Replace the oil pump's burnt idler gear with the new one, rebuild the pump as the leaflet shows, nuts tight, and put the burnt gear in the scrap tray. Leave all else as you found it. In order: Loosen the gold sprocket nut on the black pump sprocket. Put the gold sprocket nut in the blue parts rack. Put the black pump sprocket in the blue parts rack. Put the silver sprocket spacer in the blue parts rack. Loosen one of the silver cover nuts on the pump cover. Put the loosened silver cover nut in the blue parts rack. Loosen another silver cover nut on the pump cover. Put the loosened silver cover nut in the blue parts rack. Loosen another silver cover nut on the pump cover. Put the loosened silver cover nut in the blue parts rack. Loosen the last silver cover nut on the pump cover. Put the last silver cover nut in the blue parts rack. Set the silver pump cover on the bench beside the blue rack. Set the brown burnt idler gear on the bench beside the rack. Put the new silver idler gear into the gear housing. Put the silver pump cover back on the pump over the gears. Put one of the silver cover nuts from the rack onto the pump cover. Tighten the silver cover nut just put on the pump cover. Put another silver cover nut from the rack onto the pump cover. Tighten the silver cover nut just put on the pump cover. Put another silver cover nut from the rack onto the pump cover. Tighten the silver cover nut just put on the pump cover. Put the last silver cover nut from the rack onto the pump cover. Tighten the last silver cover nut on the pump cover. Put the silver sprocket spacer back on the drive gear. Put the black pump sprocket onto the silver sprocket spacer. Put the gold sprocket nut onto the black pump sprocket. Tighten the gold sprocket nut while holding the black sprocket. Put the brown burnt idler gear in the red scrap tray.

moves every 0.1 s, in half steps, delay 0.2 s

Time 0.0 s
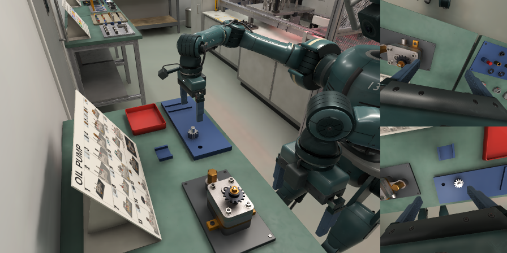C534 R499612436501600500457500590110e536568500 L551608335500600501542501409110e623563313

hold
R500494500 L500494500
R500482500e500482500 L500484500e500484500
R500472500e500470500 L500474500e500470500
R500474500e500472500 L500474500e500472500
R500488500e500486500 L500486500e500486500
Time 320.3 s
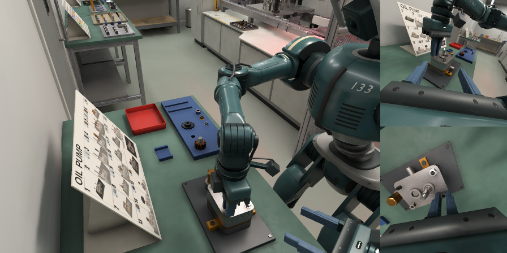C534 R521632353500600500499500400012e529581427 L553622337425514564565500576075e663586292

R500500500502612499500
R500500500500602500500
R500500500500586500510
R500500500500550500507
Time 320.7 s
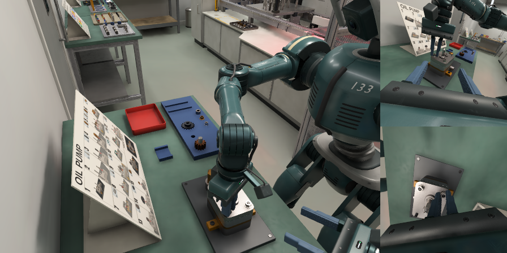C534 R521632353500600500430500428012e529581427 L553622337425514564565500576075e663586293

hold
hold
hold
hold
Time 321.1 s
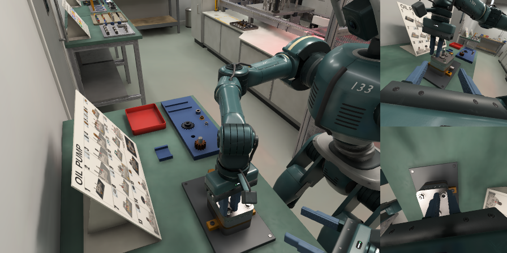C534 R521632353500600500412500453019e529581427 L553622337425514564565500576075e663586292

R500500500500452500500
R500500500500404500500
R500500500500388500500
R500500500500388500500
R500500500500388500500
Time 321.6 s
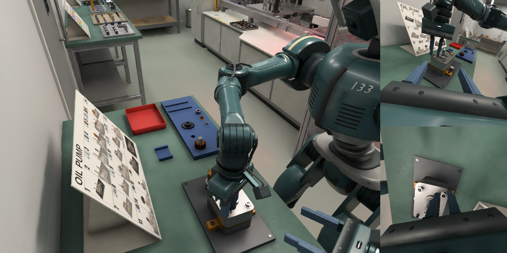C534 R520632353500600500443500418019e529581427 L553622337425514564565500576075e663586292

R502500499498388501500
R502500499498388501500
R500500500498388501500
R500500500500386500500
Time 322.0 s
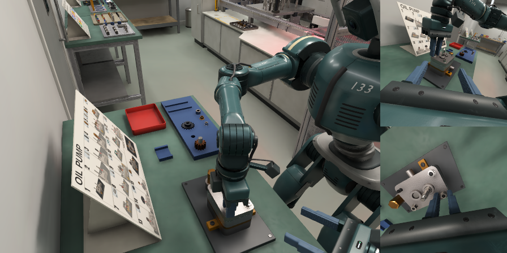C534 R521632353500600500525500403019e529581427 L553622337425514564565500576075e663586292

R500500500501388502500
R500500500498390501500
R500500500498388501500
R498500501500388500500
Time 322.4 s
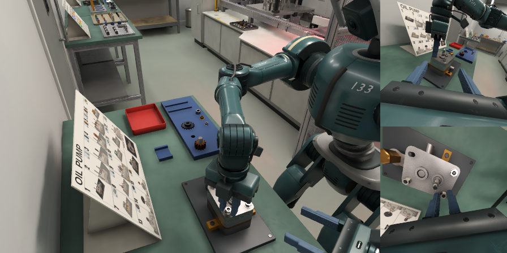C534 R521632353500600500590500456019e529581427 L553622337425514564565500576075e663586292

R500500500500388500500
R500500500498388501500
R500500500498388501500
R500500500500388500500
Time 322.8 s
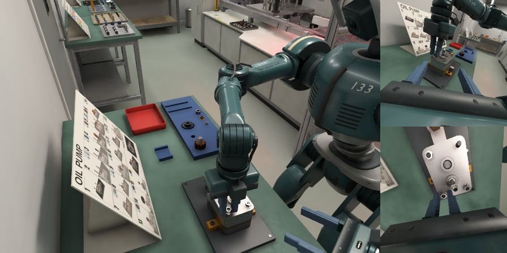C534 R521632353500600500592500540019e529581427 L553622337425514564565500576075e663586292

R500500500500388500500
R500500500500388500500
R500500500498388501500
R500500500498386501500
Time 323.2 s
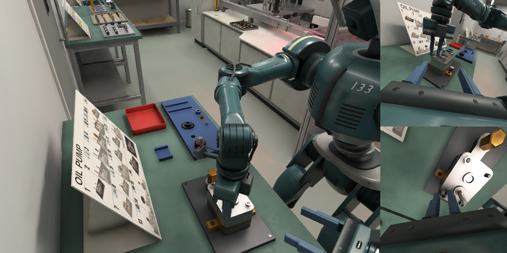C534 R521632353500600500529500596019e529581427 L553622337425514564565500576075e663586292

R500500500501388502500
R500500500501388502500
R500500500500394500500
R500500500500430500500
